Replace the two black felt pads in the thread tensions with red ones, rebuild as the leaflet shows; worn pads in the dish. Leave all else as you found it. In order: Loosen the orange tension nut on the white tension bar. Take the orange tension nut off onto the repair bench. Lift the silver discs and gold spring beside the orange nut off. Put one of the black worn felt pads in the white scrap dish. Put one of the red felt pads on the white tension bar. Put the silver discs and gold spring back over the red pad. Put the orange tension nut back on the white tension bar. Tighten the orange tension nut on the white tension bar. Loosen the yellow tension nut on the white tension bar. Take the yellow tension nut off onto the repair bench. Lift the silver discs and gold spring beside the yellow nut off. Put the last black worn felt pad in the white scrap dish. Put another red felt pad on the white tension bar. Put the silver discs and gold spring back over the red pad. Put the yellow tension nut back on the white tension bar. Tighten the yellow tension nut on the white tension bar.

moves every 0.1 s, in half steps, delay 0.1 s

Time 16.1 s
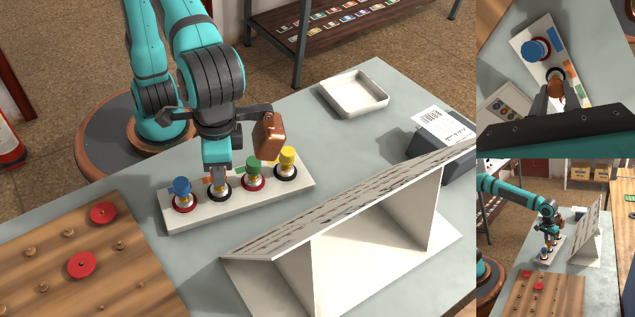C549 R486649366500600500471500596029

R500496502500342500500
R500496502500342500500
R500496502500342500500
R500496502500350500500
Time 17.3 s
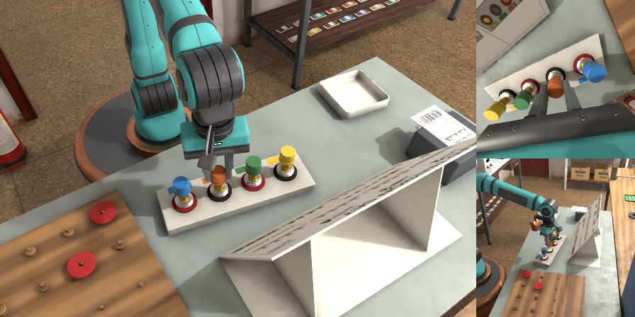C549 R485649366500600500401500485029

hold
R500496502
R500496502498508500500
R500496502498546500500
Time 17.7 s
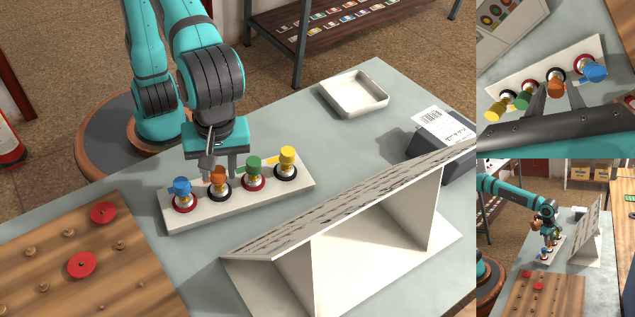C549 R486649366500600500401500486039

R500498502500590500500
R500496502500628500500
R500496502500646500500
R498496502500654500500
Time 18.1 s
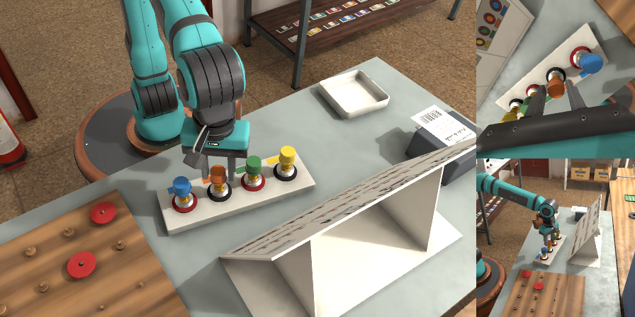C549 R486649366500600500402500520039

R498498504500656500500
R498498502500658500500
R498498502500658500500
R498496502500658500500
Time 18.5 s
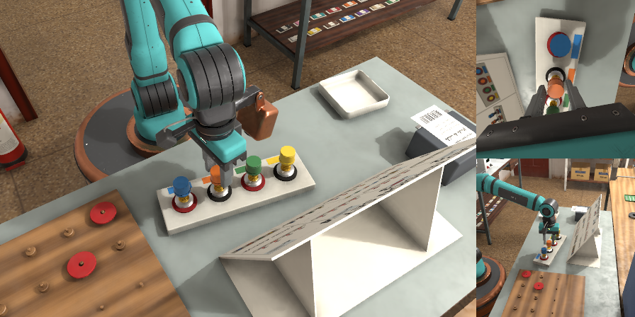C549 R485649366500600500446500584039

R498496504498658500500
R500496504498658500500
R500498504498658500500
R500498504500658500500
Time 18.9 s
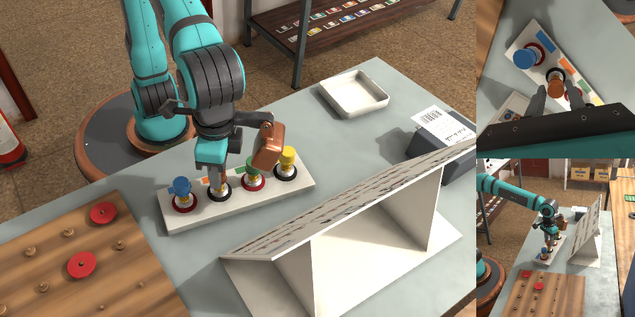C549 R485649366500600500526500597039

R500498502500658500500
R500498502500658500500
R500498502498656500500
R500498502498656500500
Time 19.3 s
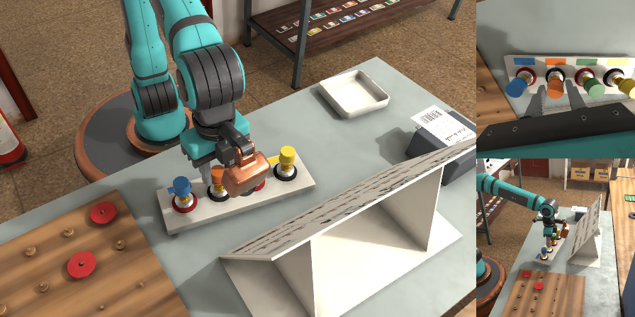C549 R485649366500600501593500537039

R500498502498656500500
R500498504500658500500
R500498504500658500500
R498496504500658500500
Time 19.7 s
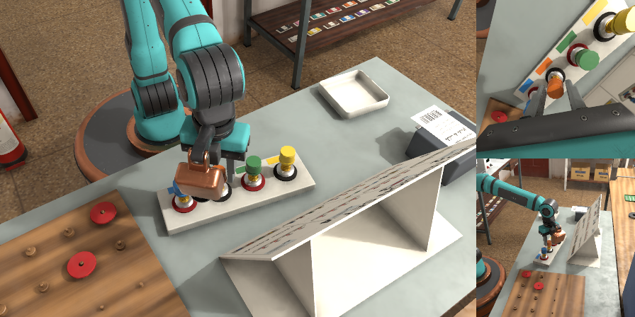C549 R486649366500600500591500458039

R498496502500658500500
R498496502500658500500
R500498502500658500500
R500498502500658500500
